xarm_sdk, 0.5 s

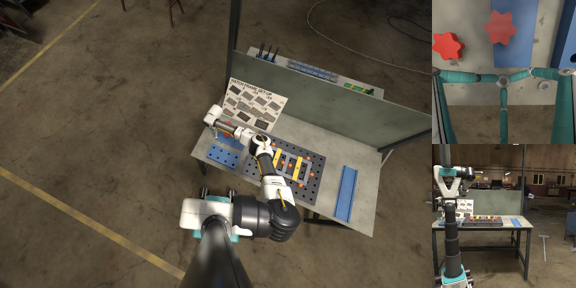R 596 69 825, 0 0 -100, -66 76 0, 25, tips 0 -18 166, 16 9 167, -17 9 167. Base. Camera 32 3 2042, 36 4 -93, 11 -99 0
arm.set_servo_cartesian([596.2, 69.1, 824.9, 179.9, 0.1, -139.0])
arm.set_gripper_position(120)
arm.move_thumb(0.0, -18.4, 166.1)
arm.move_index(16.2, 9.0, 167.1)
arm.move_middle(-16.9, 9.4, 166.8)
base.move(0.0, 0.0, 0.0)

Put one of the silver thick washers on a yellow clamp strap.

arm.set_servo_cartesian([577.6, 30.2, 872.4, 179.9, 0.1, -139.0])
arm.set_gripper_position(48)
arm.move_thumb(0.0, -16.8, 165.5)
arm.move_index(12.1, 7.8, 164.9)
arm.move_middle(-12.7, 7.8, 165.0)
base.move(0.0, 0.2, 0.0)
